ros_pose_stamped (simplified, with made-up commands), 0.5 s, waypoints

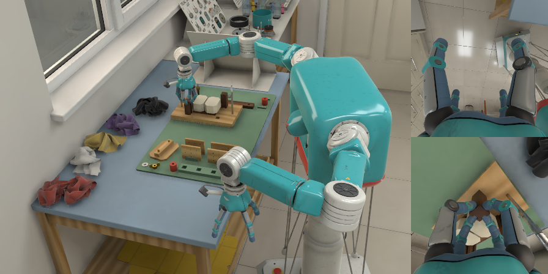R 516 -498 103, -1 -1 -100, -38 -92 1, 16, tips 0 -16 121, 16 0 121, 0 13 120, -14 0 120. L 384 397 218, 0 0 -100, 51 -86 0, 126, tips 0 73 123, 73 0 123, 0 -73 123, -73 0 123. Base. Camera 460 1419 1224, -1 -82 -57, -100 5 -6
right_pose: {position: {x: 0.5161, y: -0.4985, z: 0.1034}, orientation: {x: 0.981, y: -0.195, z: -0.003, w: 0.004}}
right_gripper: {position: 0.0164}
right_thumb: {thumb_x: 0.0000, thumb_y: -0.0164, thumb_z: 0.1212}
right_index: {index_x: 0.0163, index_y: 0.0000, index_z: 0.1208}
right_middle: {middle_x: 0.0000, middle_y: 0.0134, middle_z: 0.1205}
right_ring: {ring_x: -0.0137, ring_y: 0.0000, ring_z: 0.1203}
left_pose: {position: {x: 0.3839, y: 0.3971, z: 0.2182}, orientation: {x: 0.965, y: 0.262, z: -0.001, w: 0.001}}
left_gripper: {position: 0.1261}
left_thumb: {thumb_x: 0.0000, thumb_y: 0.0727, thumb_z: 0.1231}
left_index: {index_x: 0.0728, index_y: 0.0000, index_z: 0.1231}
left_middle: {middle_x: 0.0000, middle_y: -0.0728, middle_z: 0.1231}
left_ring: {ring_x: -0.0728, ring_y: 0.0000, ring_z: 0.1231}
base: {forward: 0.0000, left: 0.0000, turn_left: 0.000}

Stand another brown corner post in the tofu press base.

right_pose: {position: {x: 0.5155, y: -0.4981, z: 0.1006}, orientation: {x: 0.981, y: -0.195, z: -0.003, w: 0.004}}
right_gripper: {position: 0.0015}
right_thumb: {thumb_x: 0.0010, thumb_y: -0.0040, thumb_z: 0.1144}
right_index: {index_x: -0.0007, index_y: -0.0060, index_z: 0.1118}
right_middle: {middle_x: 0.0060, middle_y: 0.0084, middle_z: 0.1186}
right_ring: {ring_x: -0.0087, ring_y: -0.0060, ring_z: 0.1179}
base: {forward: 0.0000, left: 0.0000, turn_left: -0.001}
